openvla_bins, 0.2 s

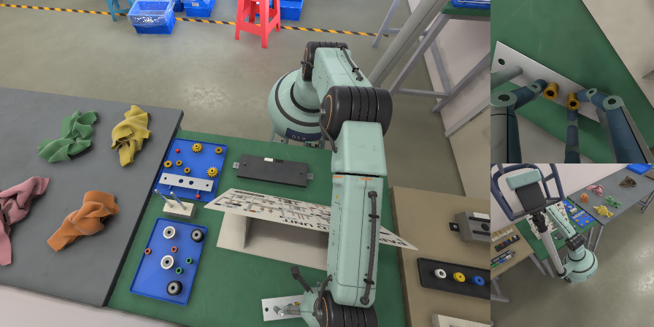R 173 372 594, 3 48 88, 99 -10 2, 41, tips 0 -52 147, 14 9 146, -14 8 146. Base. Camera 1484, -3 -48 -88

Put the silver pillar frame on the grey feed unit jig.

128 128 126 128 128 128 43 128 134 127 121 124 124 134 124 123 128 128 128
